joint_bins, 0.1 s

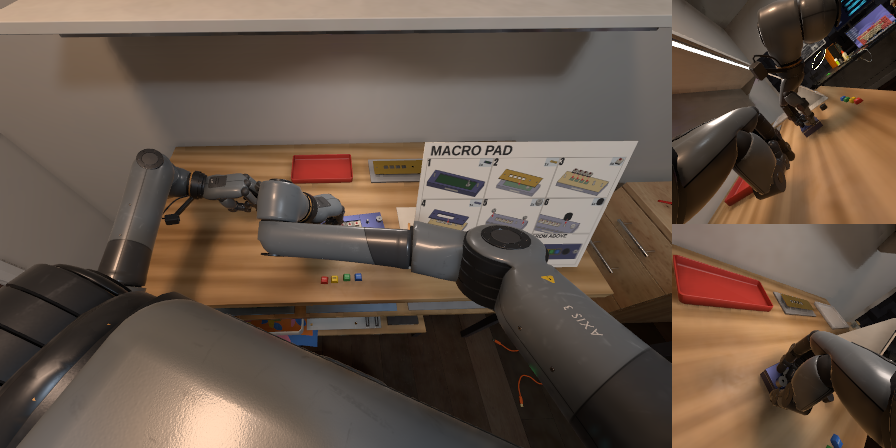R joints 69 -5 -88 80 37 -103 129, 450 195 41, 1 0 -100, 88 -48 0, 24, tips 17 26 124, 25 68 125, 6 65 124, -13 40 67. L joints -13 31 29 106 102 -87 -71, 419 359 66, 25 -47 -85, -40 75 -53, 0, tips 23 -44 81, 23 -47 124, 6 -44 75, -13 -41 67. Torso joints 633. Head 22 56. Camera 115 27 595, 52 21 -83, 37 -93 0

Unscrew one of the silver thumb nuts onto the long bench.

128 128 128 128 128 128 128 55 128 133 128 128 124 128 128 121 127 128 128 128 128 128 128 128 128 128 128 0 128 128 128 128 128 128 128 128 128 128 128 128 128 128 128
